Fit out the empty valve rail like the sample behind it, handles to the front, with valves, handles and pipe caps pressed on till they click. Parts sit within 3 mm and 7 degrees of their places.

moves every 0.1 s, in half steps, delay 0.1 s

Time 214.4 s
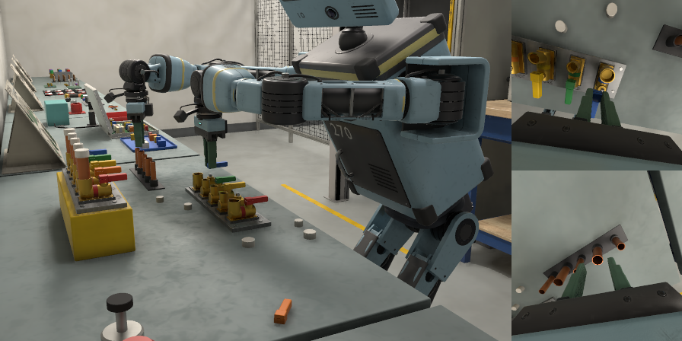C515 R410582635501600500491500600040e471536680 L468588583500600500458500591015e514536520

L496518509501502502500
L499512504
hold
hold
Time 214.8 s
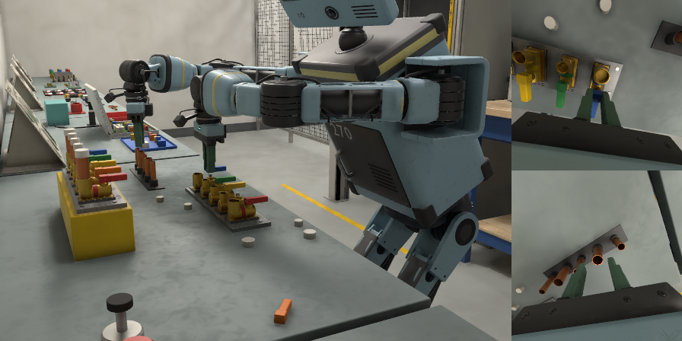C515 R410582635501600500491500600040e471536680 L467591585499600500459499591015e514538523

L500500500
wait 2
L500502500499500498500e501510506
L502504500
L501504502
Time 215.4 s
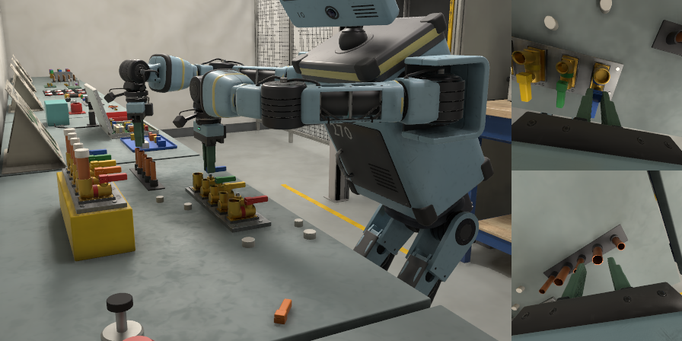C515 R410582635501600500491500600040e471535680 L467591585500600500459500591015e514539523

L500504500
hold
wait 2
L500502502
L500504500
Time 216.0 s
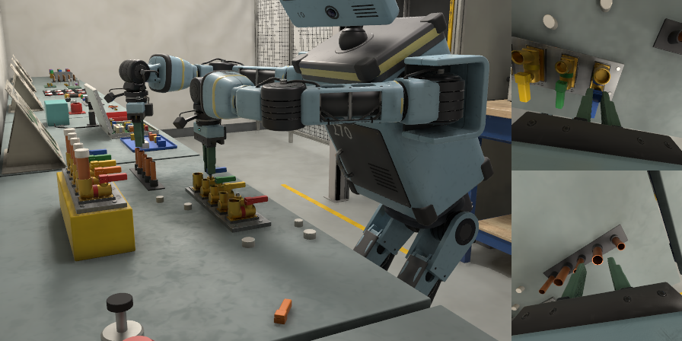C515 R410582635501600500491500600040e471535680 L467592585500600500459500591015e514540524

L500506500
L500506500
L500506500
L500508500
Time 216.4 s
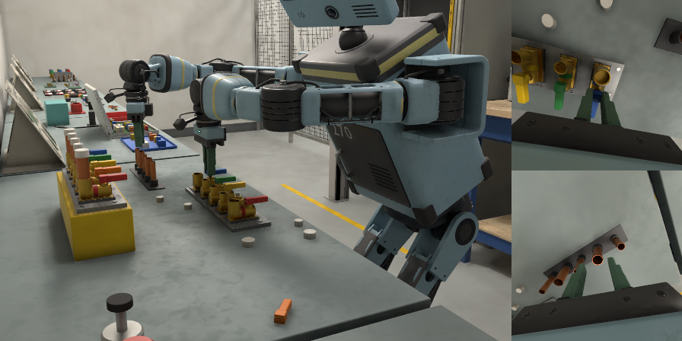C515 R410582635501600500491500600040e471535680 L467593585500600500459500591015e514540524

L500508500
L500506500
L500506500
hold
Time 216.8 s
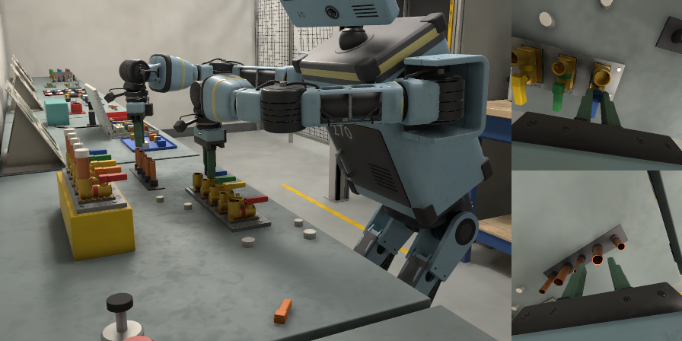C515 R410582635501600500491500600040e471535680 L467594585500600500459500591015e514541524

hold
L500506500
hold
hold
L500502500
hold
hold
L500500500
hold
L500498500
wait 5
L500498500500500500520
hold
hold
hold
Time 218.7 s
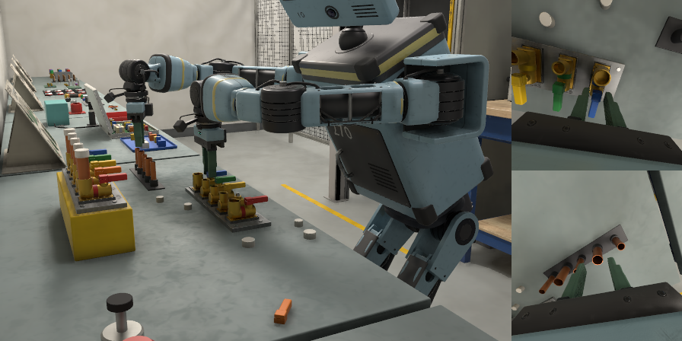C515 R410582635501600500491500600040e471535680 L467594585500600500459500591034e514541524

L500498500
L500492500
L500484500
L500476498e500502502
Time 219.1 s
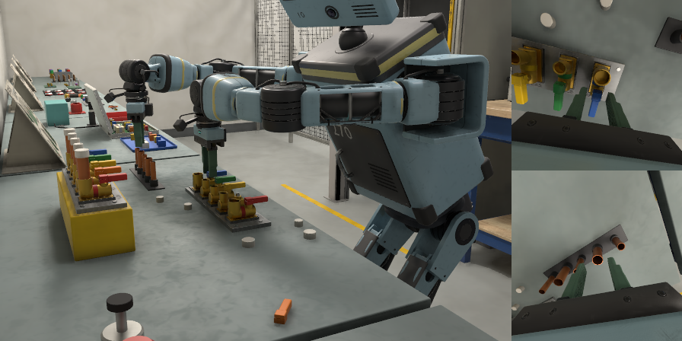C515 R410582635501600500491500600040e471535680 L467593585500600500459500591035e514540524

L503472488
L508476469
L512482449
L516490436500498500500
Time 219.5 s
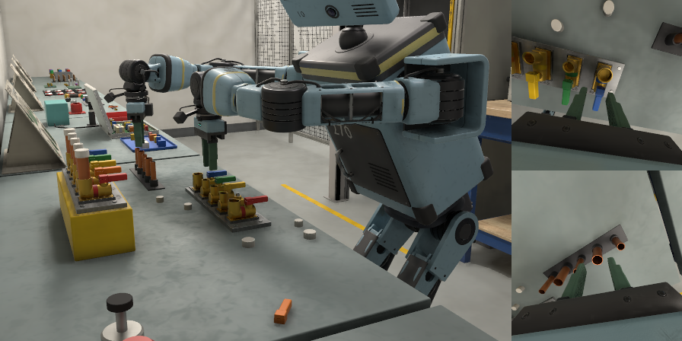C515 R410582635501600500491500600040e471535680 L468587582500600500459500591035e514539520

L517498424500494500500
L519502412500492498500
L523502405500490498500
L524500403498488500500
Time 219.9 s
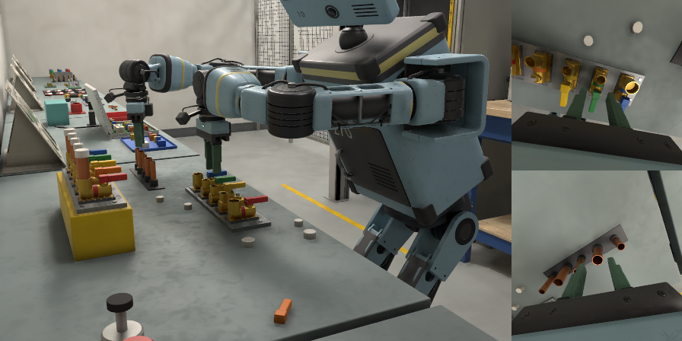C515 R410582635501600500491500600040e472535680 L472586566500600500456500590035e517540504

L524498403498486500500
L524498403500486498500
L524500403500486498500
L522500402500486500500
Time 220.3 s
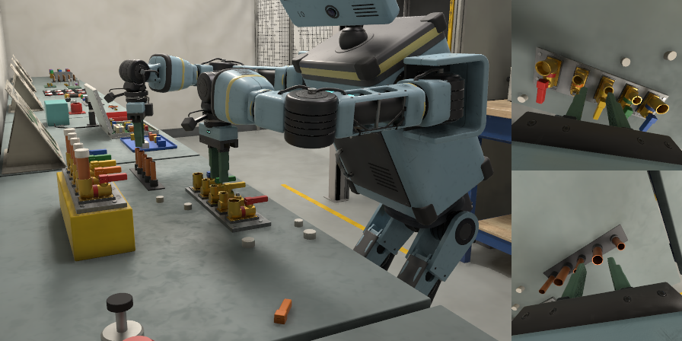C515 R410582635501600500491500600040e472535680 L477586544500600500447500585035e526541485

L522500402500486500500
L524502403500486500500
L526502403499486498500e558494440
L524500403499486498500
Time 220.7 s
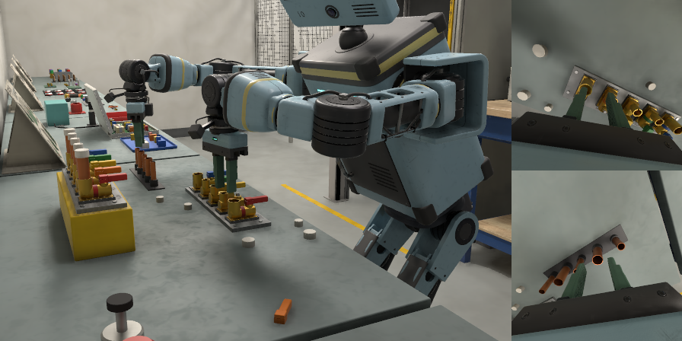C515 R410582635501600500491500600040e472535680 L482586523500600500438500579035e537542470

L522498402500486500500
L524498403500486500500
L526498403500488500500
L526498403500488500500
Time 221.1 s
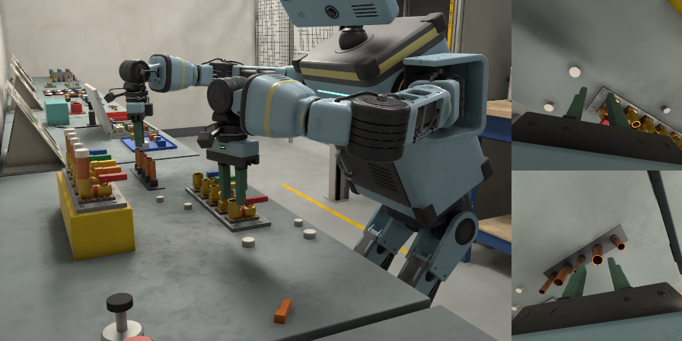C515 R410582635501600500491500600040e471535680 L487586502500600500430500571035e551541459

L524500403498486500500
L522500402498486500500
L522500402500486500500
L524500403500486500500
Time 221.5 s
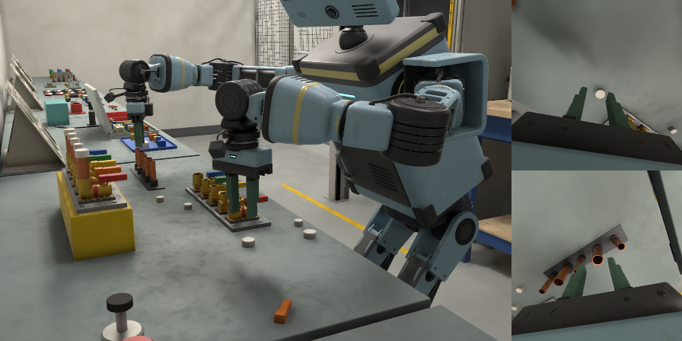C515 R410582635501600500491500600040e472535680 L492586483500600500424500565035e563541452

L524500403500486500500
L524500403500486500500e541490485
L524500403498486500500
L524498403498486500500
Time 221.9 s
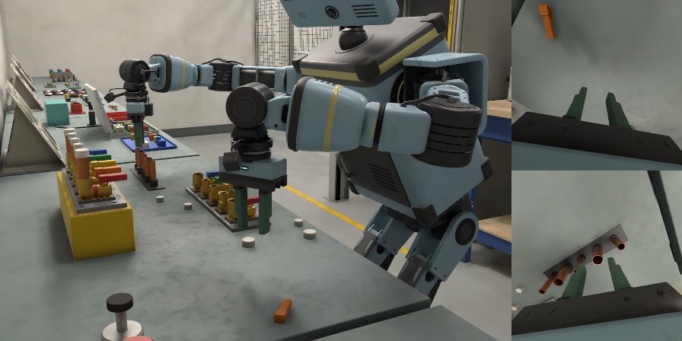C515 R410582635501600500491500600040e471536680 L498586459500600501417500556035e574540448

L521498404500486500500
L523500405500486500500
L522500411498486500500
L520500418498486500500
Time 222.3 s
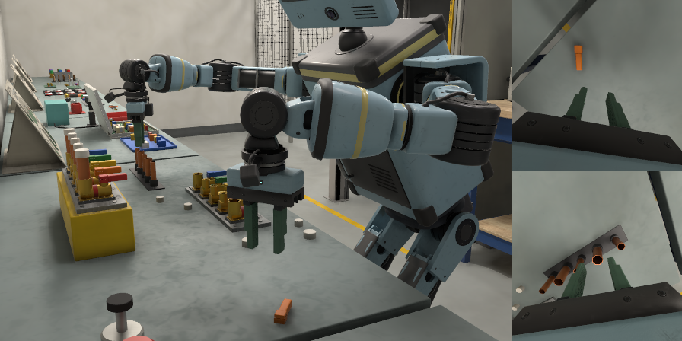C515 R410582635501600500491500600040e471536681 L503586438500600501411500546035e579540446

L517506430500486500500
L514516444500486502500
L509524463498488501500
L504530483498490500500
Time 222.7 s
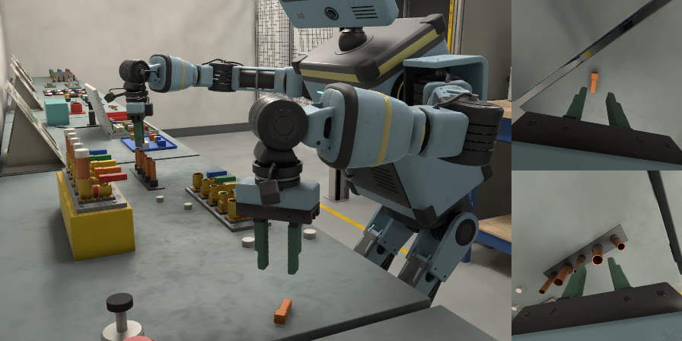C515 R410582635501600500491500600040e471536681 L507587422500600501407500537035e580540446

L499528494498492500500
L498520500500494500500
L500510502
hold
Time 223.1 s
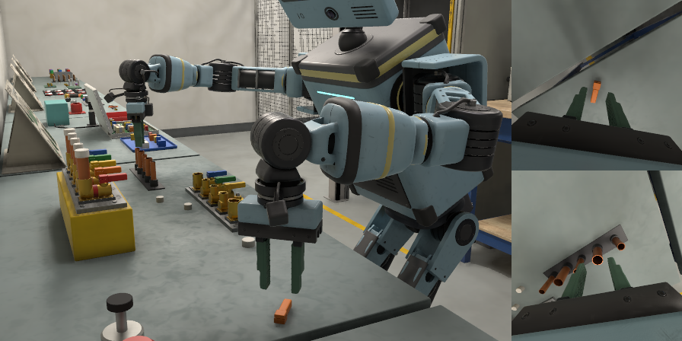C515 R410582635501600500491500600040e471536680 L507593420500600500405500531035e580542446

hold
hold
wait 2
L500524500500500500497
L500546500
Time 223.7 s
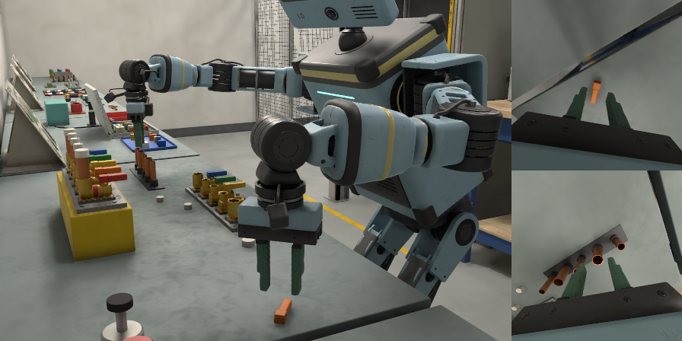C515 R410582635501600500491500600040e471536680 L507593420500600500405500530035e580542446

L500556498500498500500
L499550498
L500532500e498504501
hold
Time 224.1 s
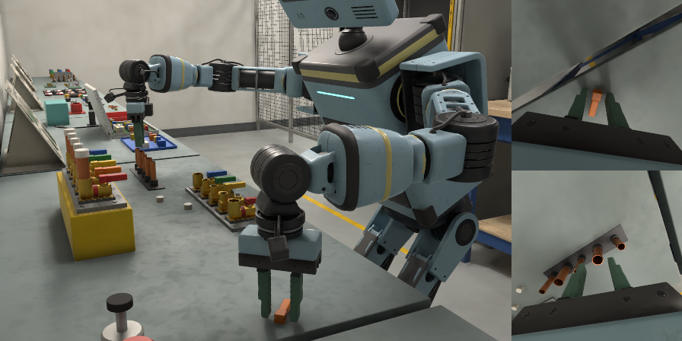C515 R410582635501600500491500600040e471536680 L507604420500600500404500530032e579546447

L500500500
L500502500500500500496
hold
L500498500500500500496
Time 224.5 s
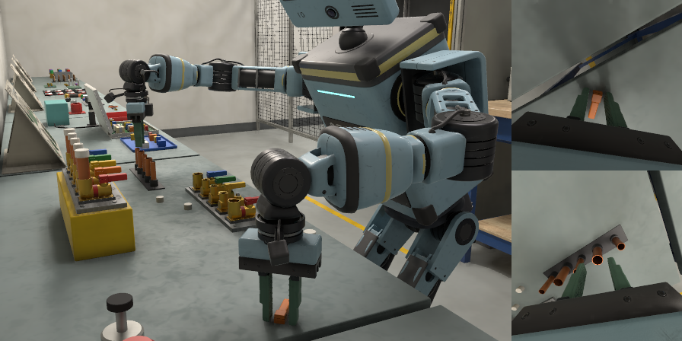C515 R410582635501600500491500600040e471535680 L507605420500600500404500530028e579546447

hold
L500500500500500500496
hold
L500500500500500500496
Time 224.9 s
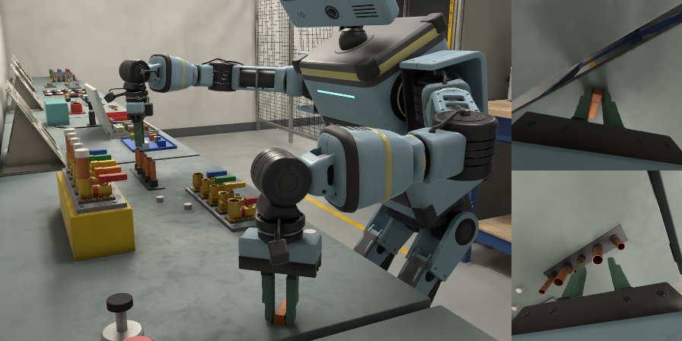C515 R410582635501600500491500600040e471535680 L507605420500600500404500530020e579546447

L500500500
L500500500500500500496
hold
L500500500500500500496
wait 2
L500494500
L500486500
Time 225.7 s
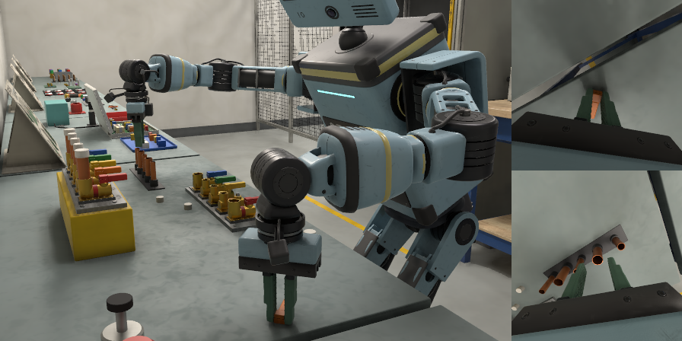C515 R410582635501600500491500600040e471535680 L507605420500600500404500530015e579546447

L500474500
L500464500
L500450500
L501440506500502500500
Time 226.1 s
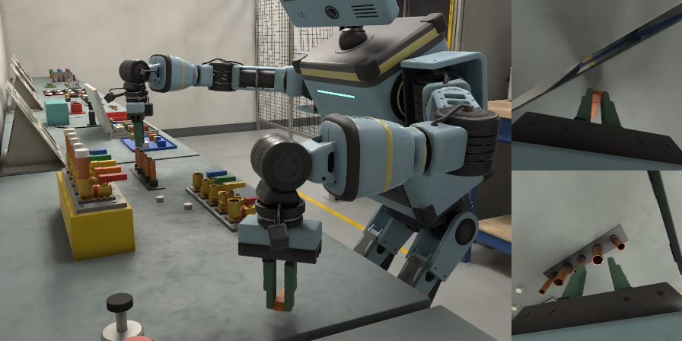C515 R410582635501600500491500600040e471535680 L507599420500600500404500530015e580544446

L498436526500506500500
L492442548500510500500
L487464571500516500500
L484488589500518498500
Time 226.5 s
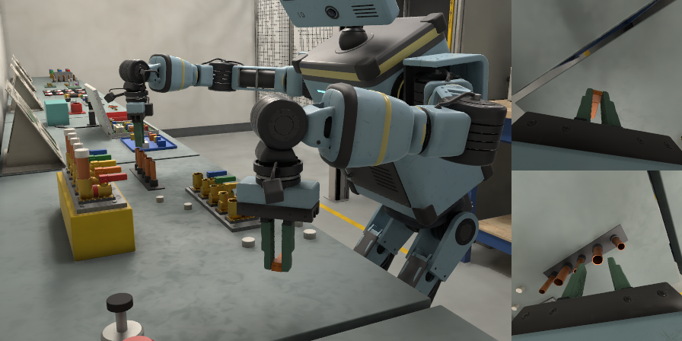C515 R410582635501600500491500600040e471535680 L506587425500600500406500533015e581540446

L484500597500520498500
L484500597500520500500
L483500597502520500500e484498504
L483500597502520500500
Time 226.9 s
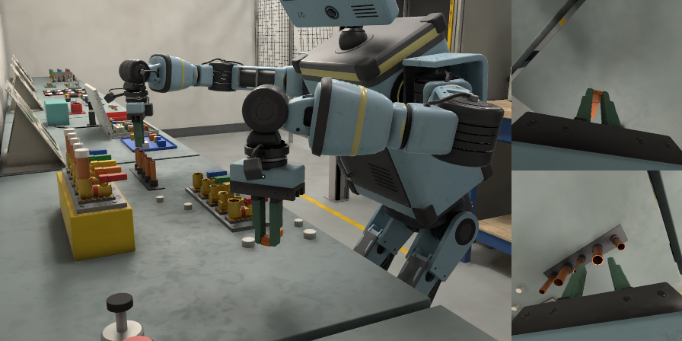C515 R410582635501600500491500600040e471535680 L503585448500600499413501549015e580540446

L484500597500520500500
L484502597500520498500
L484500597502520499500
L484500597502520500500
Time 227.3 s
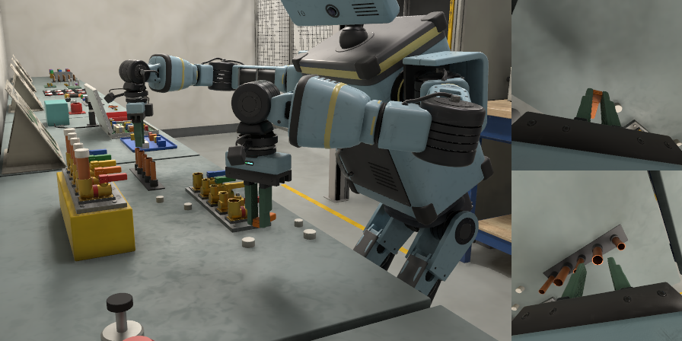C515 R410582635501600500491500600040e472535680 L500585467500600499420501560015e574540448

L485502595500520500500e453498515
L483502595500520500500
L483500597500518500500
L483496597500518500500
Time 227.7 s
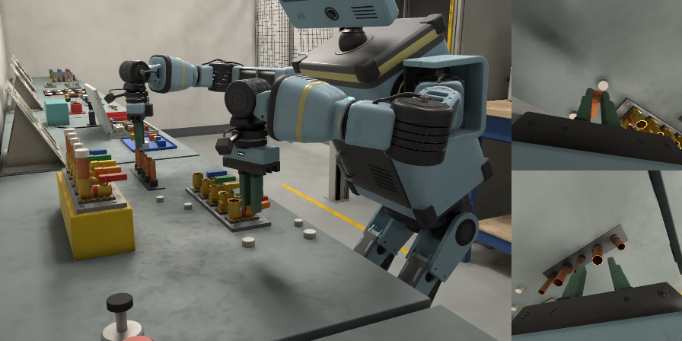C515 R410583635501600500491500600040e471536680 L496586488500600499430501571015e563541451

L484500597502520500500
L484500597502520500500
L484500597500520500500
L484502597500520500500e439494549
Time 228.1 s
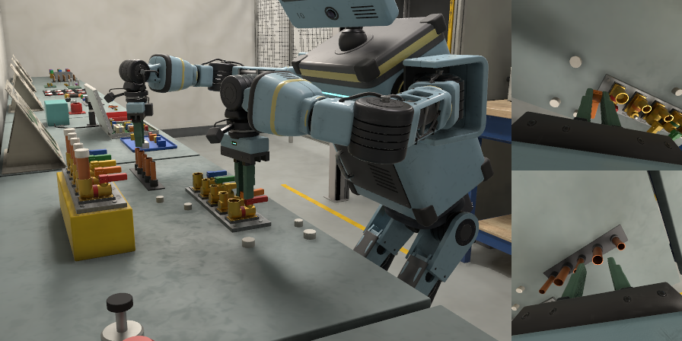C515 R410582635501600500491500600040e471536680 L493585509500600499441500581015e550541459

L483502593500520500500
L484502589500518500500
L487506579502516500500
L488506567502512500500
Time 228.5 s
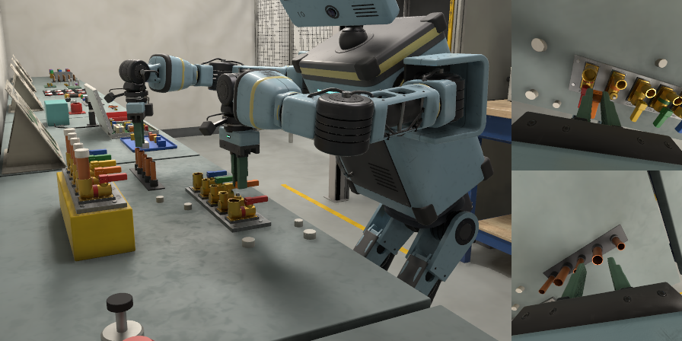C515 R410582635501600500491500600040e471535680 L489586532500600499455501589015e537541470

L493516544
L496524524500502500500
L498524510
L500516502
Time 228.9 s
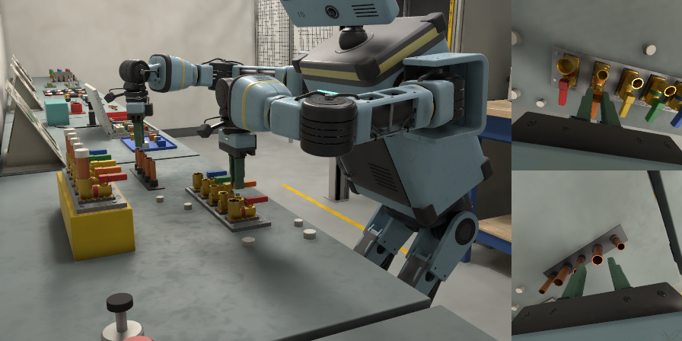C515 R410582635501600500491500600040e471535680 L487590540500600499459501591015e531543477

L500508500
hold
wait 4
L502502500
hold
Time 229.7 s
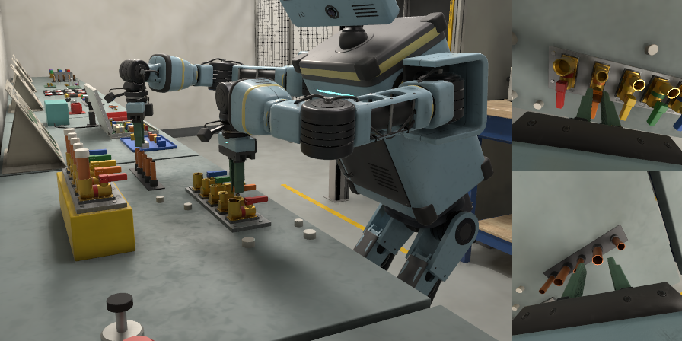C515 R410582635501600500491500600040e471535680 L487591541500600499459501591015e531544478

L500502500
hold
hold
L500502500
L500504500
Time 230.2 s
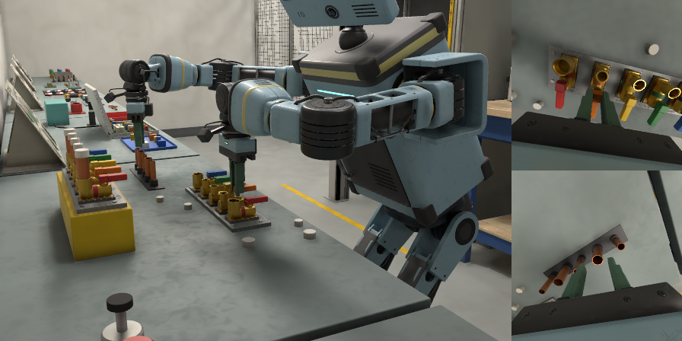C515 R410582635501600500491500600040e471535680 L487592541500600499459501591015e531544478

L500506500
L500506500
L500506500
L500506500
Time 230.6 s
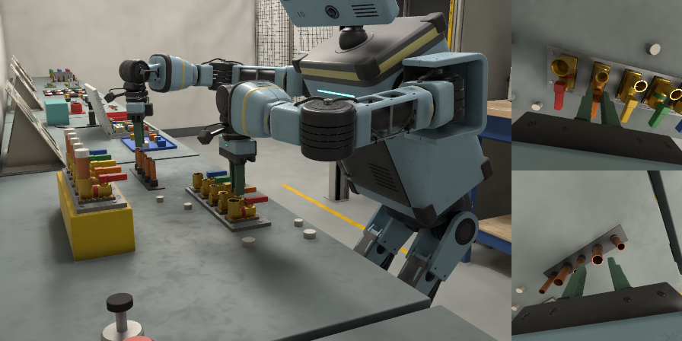C515 R410582635501600500491500600040e471535680 L487593541500600499459501591015e531545478

L500508500
L500508500
L500506500
L500506500
hold
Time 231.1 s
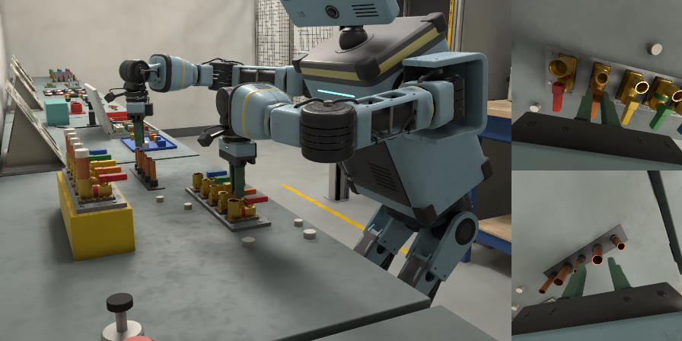C515 R410582635501600500491500600040e471535680 L487594541500600500459500591015e531545478

hold
hold
hold
L500502500
hold
hold
L500500500
L500498500
hold
L500496500
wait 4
L500500500
hold
hold
hold
L500500500500500500520
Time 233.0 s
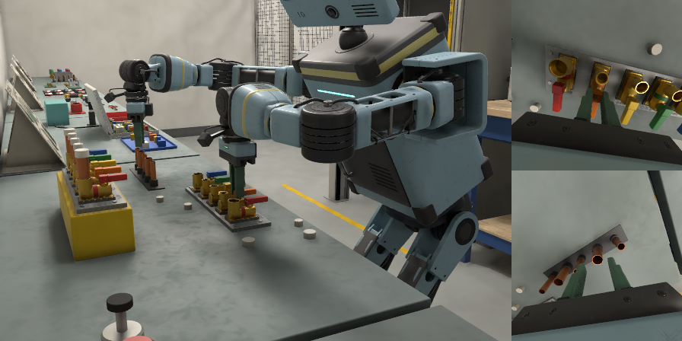C515 R410582635501600500491500600040e471535680 L487594541500600500459500591015e531545478

hold
hold
hold
L500496500
L502484500
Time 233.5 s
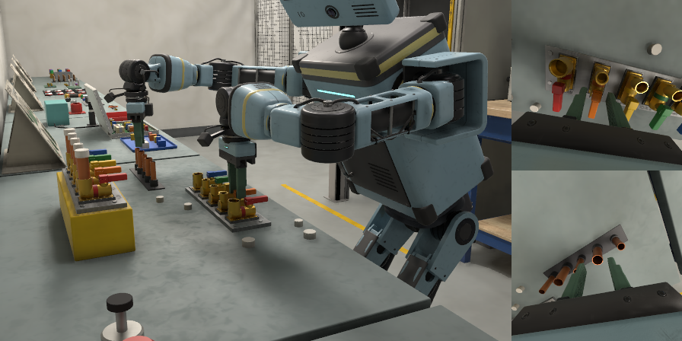C515 R410582635501600500491500600040e471535680 L487594541500600500459500591035e531545478

L506470493
L513460479500500500504
L525462457
L541476434
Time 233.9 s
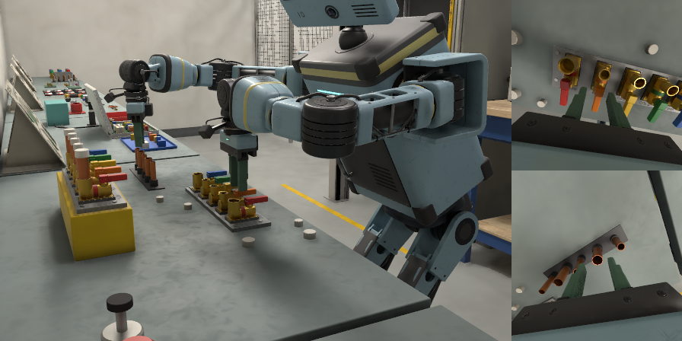C515 R410582635501600500491500600040e471535680 L489588539500600500459500591039e532542476

L551492418502500500500
L554502412
L554502412
L554502414
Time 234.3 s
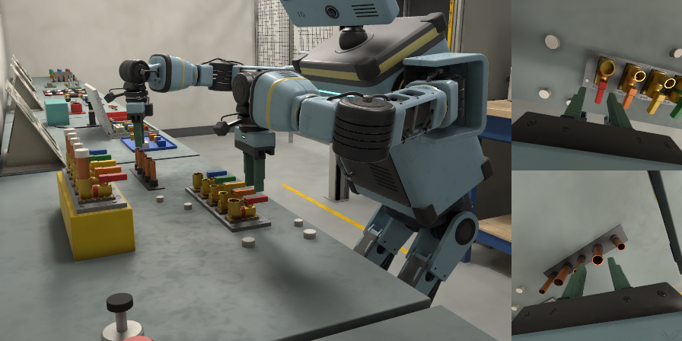C515 R410582635501600500491500600040e471535680 L499585522499600500459499591039e546542462

L554502414498500500504
L556502413e596492453
L556502413
L554500414500498498500
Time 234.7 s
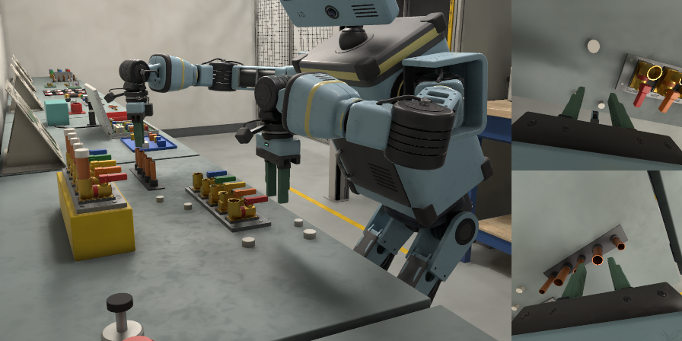C515 R410582635501600500491500600040e471536680 L511586503499600500459500591043e566542450

L552500416
L548502423
L540502438500500500500
L526500459
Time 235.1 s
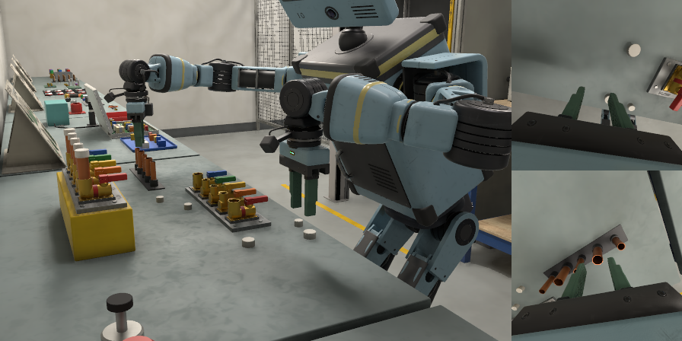C515 R410582635501600500491500600040e471536680 L522586485500600500458500591043e588541445

L514500477
L504500491
hold
hold
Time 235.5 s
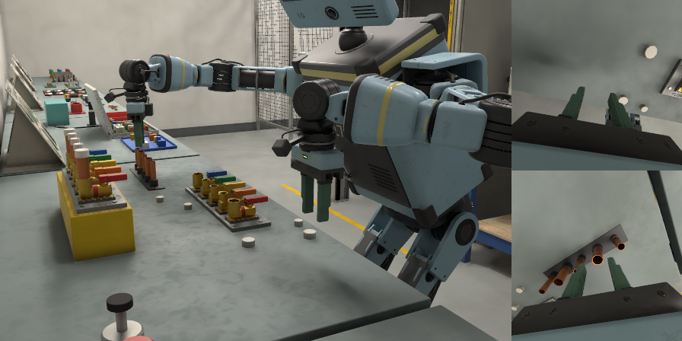C515 R410582635501600500491500600040e471536680 L526586479499600500458499591043e595541444

hold
hold
R500522500500500500503
R500544502
R499554504500502500497
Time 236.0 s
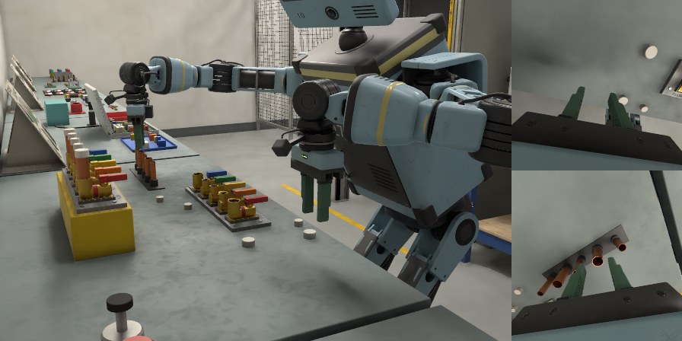C515 R410585635501600500491500600043e471536681 L526586479499600500458500591043e595541444

R500548502
R501530502500500502500
R500510500
R500500500
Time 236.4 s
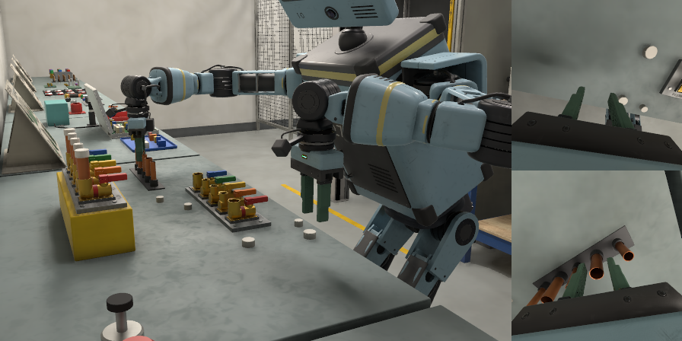C515 R410594635500600500492500600038e472540681 L526586479500600500458500591043e595541444

R500500500500500500494
hold
R500500500500500500494
hold
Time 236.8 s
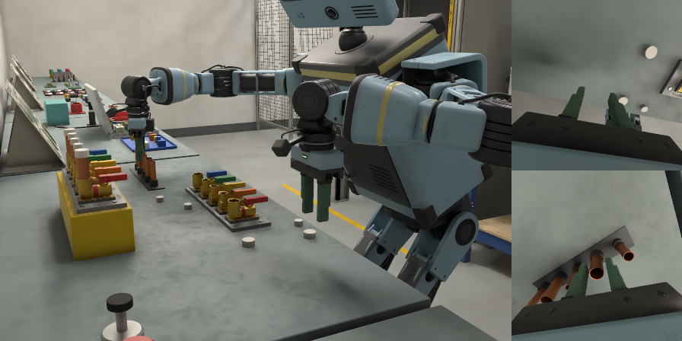C515 R410594635500600500492500600026e472540682 L526586479499600500458500591043e595541444

R500500500500500500494
hold
R500500500500500500494
hold
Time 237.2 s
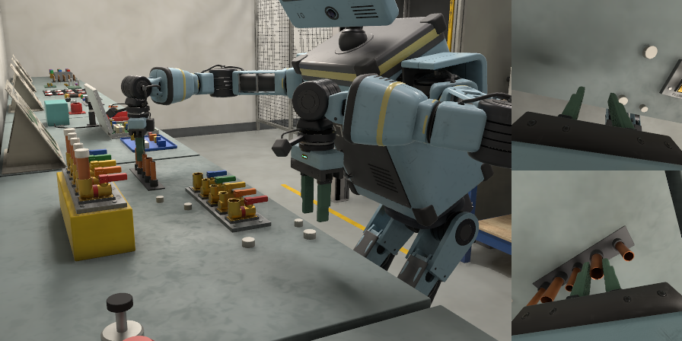C515 R410594635500600500492500600021e472540682 L526586479499600500458500591043e595541444

R500500500500500500494
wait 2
R500494500
R500488500
R500478500
R500468500
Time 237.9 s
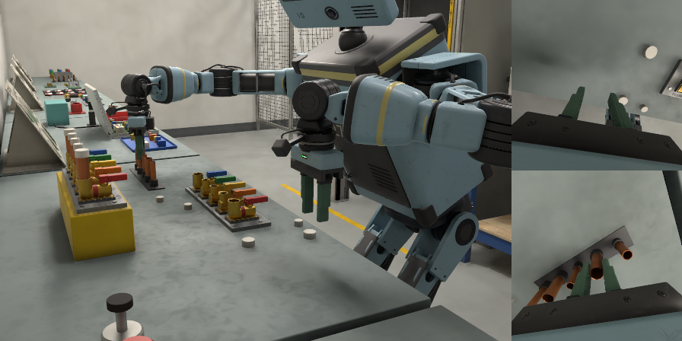C515 R410592635500600500492500600021e472540682 L526586479500600500458500591043e595541444

R500454500
R500444498
R506434491
R514434477e498468491
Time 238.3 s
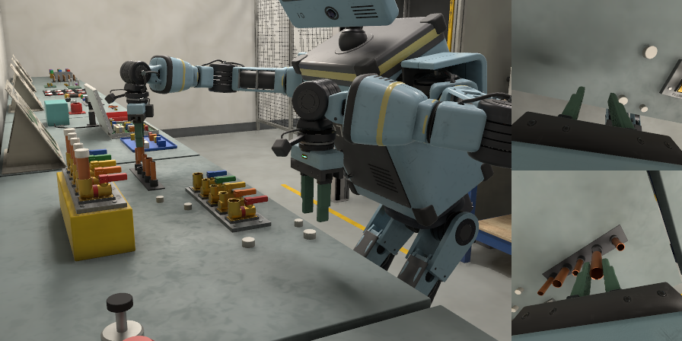C515 R410581635500600500492500600021e472537681 L526586479500600500458500591043e595541444

R532452452
R548476431
R552492422
R553496420
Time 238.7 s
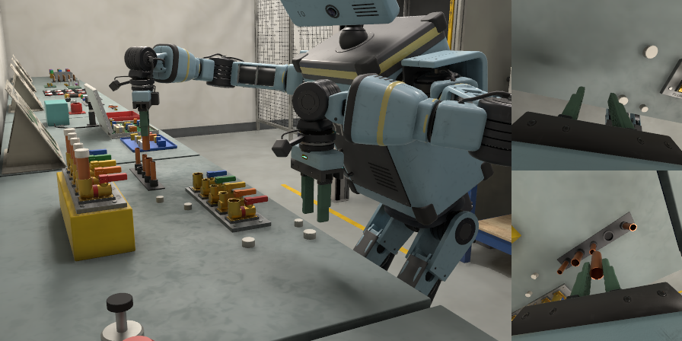C515 R418573623499600500492500600021e471532679 L526586479500600500458500591043e595540444

R554500421
R557502419
R555500419
R555500419e486492457
